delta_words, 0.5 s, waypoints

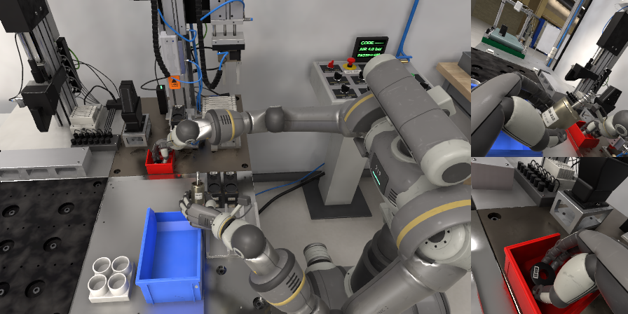R -268 823 863, -27 94 -22, -63 0 78, 27, tips 13 19 104, 19 59 106, 5 58 105, -9 36 47, -18 35 43. L -97 657 567, -19 29 94, 98 15 15, 28, tips 12 -18 104, 17 -59 105, 4 -59 105, -10 -59 102, -23 -54 92. Camera 836, 0 68 73, 100 0 0

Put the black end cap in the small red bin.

R right 0 open 4t500498500i499503500m500502500r500500500l500500500 L right 0 close 15t501474491i500515496m500508498r500503499l500500500
